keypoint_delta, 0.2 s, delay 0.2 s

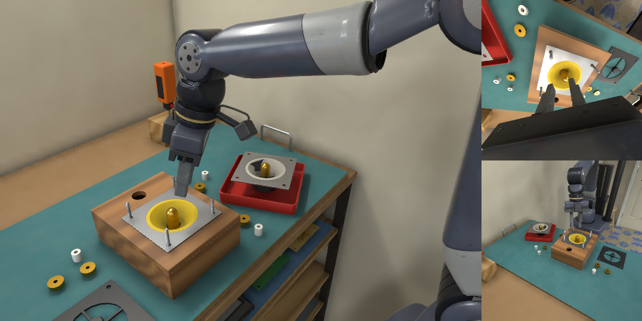R -97 357 499, -22 97 -2, -7 -4 -100, 29. Camera 511, 0 53 85, 100 0 0

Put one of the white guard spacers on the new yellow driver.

R580506517538505499511503505
